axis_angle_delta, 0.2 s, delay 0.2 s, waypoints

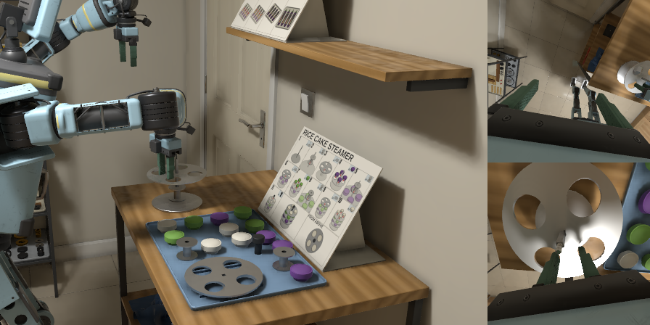R 455 -112 112, 0 0 -100, 20 -98 0, 37. L 481 309 403, 0 0 -100, 0 -100 0, 110. Base. Camera -163 -1718 725, 46 83 -32, 88 -48 2

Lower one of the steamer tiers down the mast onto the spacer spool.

right position: 0.1 0.0 -2.6; rotation: -0.77 -0.38 -0.51 0.1; gripper: 3.0
left position: 0.0 0.0 0.0; rotation: 0.73 0.67 0.16 0.1
base: 0.0 0.0 0.0
